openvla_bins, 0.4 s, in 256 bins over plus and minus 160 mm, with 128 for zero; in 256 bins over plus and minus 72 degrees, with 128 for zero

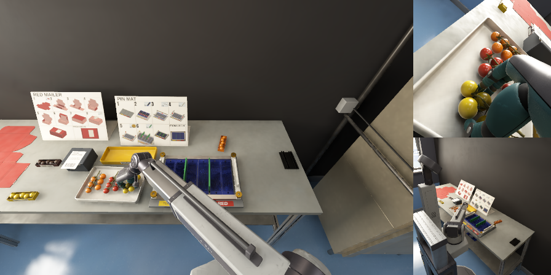R -389 246 890, 0 70 72, -100 -2 1, 41, tips 15 17 122, 24 71 123, 7 75 123, -8 31 78, -18 32 70. Base. Head 1 46. Camera 832, 0 -70 -72

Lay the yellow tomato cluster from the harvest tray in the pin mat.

125 127 128 128 128 128 97 128 129 127 128 129 128 127 127 128 128 128 127 129 128 126 128 128 128 128 128
